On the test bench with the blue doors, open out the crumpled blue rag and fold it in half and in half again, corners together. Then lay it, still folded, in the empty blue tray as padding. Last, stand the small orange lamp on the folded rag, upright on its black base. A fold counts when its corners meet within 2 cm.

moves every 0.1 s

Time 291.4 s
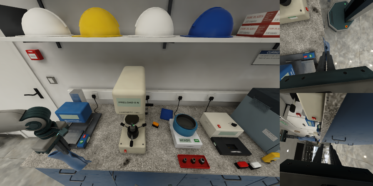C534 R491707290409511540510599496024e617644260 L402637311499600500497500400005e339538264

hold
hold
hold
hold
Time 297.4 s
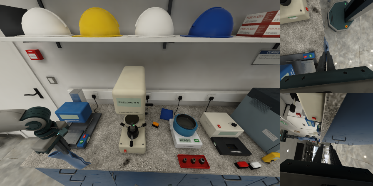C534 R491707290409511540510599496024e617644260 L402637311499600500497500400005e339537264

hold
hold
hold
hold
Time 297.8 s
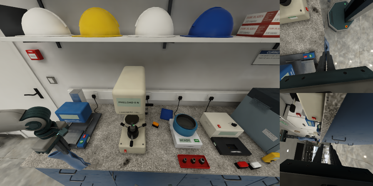C534 R491707290409511540510599496024e617644260 L402637311499600500497500400005e339537264

hold
hold
R489487501510495495535
R477476503520490490500
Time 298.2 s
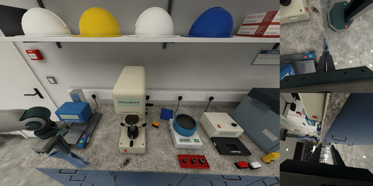C534 R490705290408511538512599500054e617644260 L402637311499600500497500400005e339537264

R468465505528486486500
R464463505531485484500
R464461505532484483500
R463461505533484483500
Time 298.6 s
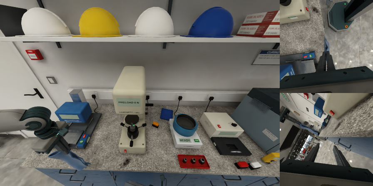C534 R478694292405516527526590535059e617643261 L402637311499600500497500400005e339536264

R463462505533484483500 L502498498
R463464506533484483500
R462468509532485483500
R459472513531486484500 L501499499
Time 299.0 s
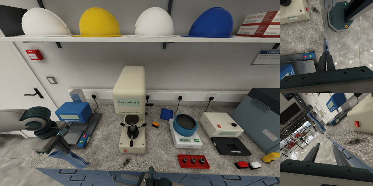C534 R466683294405526518531566569059e611648257 L402636311499600500497500400005e339536265

R456477518530487484500
R454481520529487485500
R452483521528487485500
R452484521528487485500
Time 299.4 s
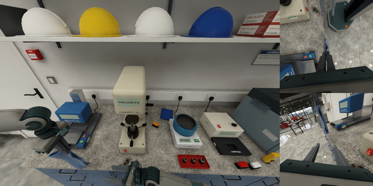C534 R451677300408536514528536589059e597652265 L402637311499600500497500400005e339536265

R452485521528487485500
R453486520527487485500
R457490517522490488500
R463495513515493491500
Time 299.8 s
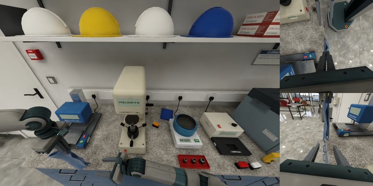C534 R438674306412545514519508598059e581651280 L402637311499600500497500400005e339536265

R469502509509496495500
R474506506
R482506502
hold
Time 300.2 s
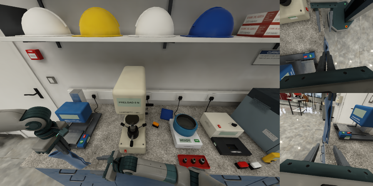C534 R428675309413548514516500599059e571650284 L402637311499600500497500400005e340536265

hold
hold
hold
hold
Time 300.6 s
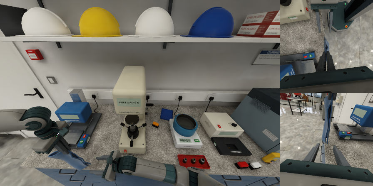C534 R428676309413547514516500599059e570651284 L402637311499600500497500400005e340536265

hold
R494501495505506502515
R488503491510513505500
R482505487515518507500
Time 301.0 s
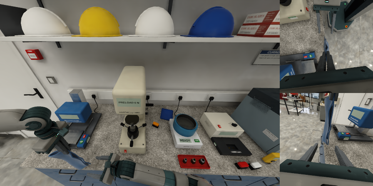C534 R426676308413545520520497598074e568654277 L402637310499600500497500400005e339536264

R481505488517521507500
R479507492514517505500
R477509498509512503500
R476510506
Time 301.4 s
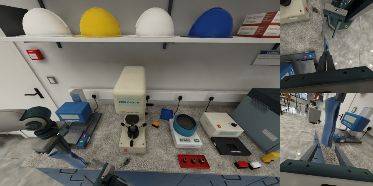C534 R418679306416535542539484591074e556663251 L402637311499600500497500400005e340536266

R475511510
R476511512
R476510511
R483506507
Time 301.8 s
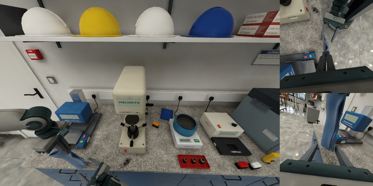C534 R411682309417534544541483590074e547662248 L402637311499600500497500400005e340536265

hold
hold
R500499500
R501499500
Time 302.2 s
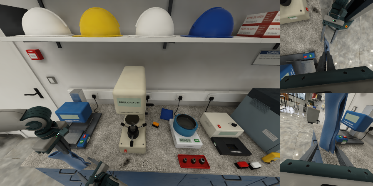C534 R409683310417534544541483590074e544662250 L403637311499600500497500400005e340536265

hold
hold
hold
hold
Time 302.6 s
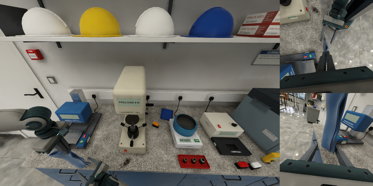C534 R409683310417534544541483590074e544662250 L402637311499600500497500400005e340536265

hold
R501499499500500500460
R501499499500500500460
R501499499500500500460
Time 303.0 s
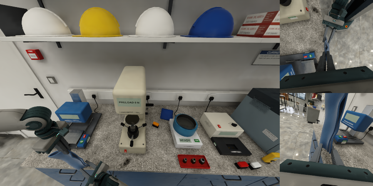C534 R409683310417534544541483590034e544662250 L402637311499600500497500400005e340536265

R501499499500500500465
hold
hold
hold
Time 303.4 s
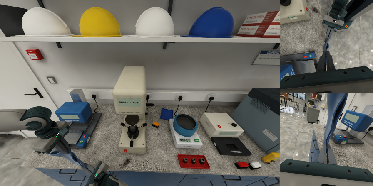C534 R409683310417534544541483590005e544662250 L402637311499600500497500400005e340536265

hold
hold
hold
hold
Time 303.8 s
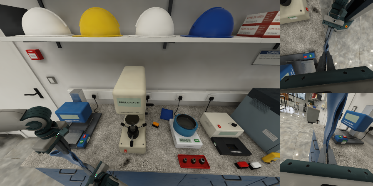C534 R409683310417534544541483590005e544662250 L402637311499600500497500400005e340536265

hold
hold
hold
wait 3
R502500501493504504500 L501502502503503499500
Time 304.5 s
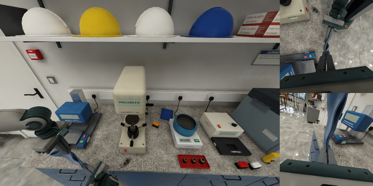C534 R409683310417534544541483590005e544662250 L402637311500600500497500400005e340536265

R503501503485507509500 L502506506507506498500
R504502505479510512500 L502510508510508498500
R505502506477512514500 L501511510512509498500
R505502506476512514500 L502512510513509497500
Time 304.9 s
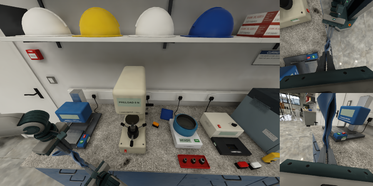C534 R410684312417534545549504587005e542662245 L403639313502600508490508401005e338541261

R506502506476513514500e491500485 L502512511513510497500
R506502506476512514500e495500492 L503512510513510497500
R506502507476512514500e497499498 L503511511513510497500
R506502507476512514500e498499501 L503511511513510497500
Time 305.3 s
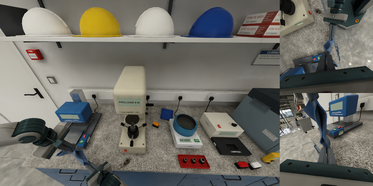C534 R411685314418534547557534575005e541662241 L403643317507597521480522404005e335550254

R505502507476512514500e499499502 L503511510513510497500
R505502506476512514500e499500503 L502511510514509497500
R505502506476512514500e499500502 L502511510514509497500
R505502506476512514500e498500500 L502511510514509498500
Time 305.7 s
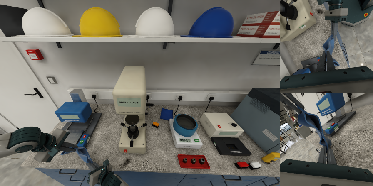C534 R412686316419534548559557558005e541662242 L403647320512594532473534410005e334564242

R505502506477512514500e497500499 L503510509513509498500
R504502504483509510500e498499499 L503507507509507499500
hold
L502500502503502500500
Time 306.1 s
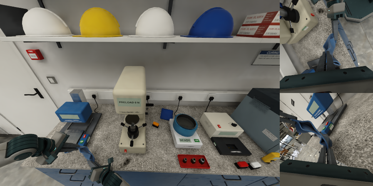C534 R414687318421535550555575535005e541662242 L404650323518589542466546418005e335572235

R502499500
L501499499
hold
hold
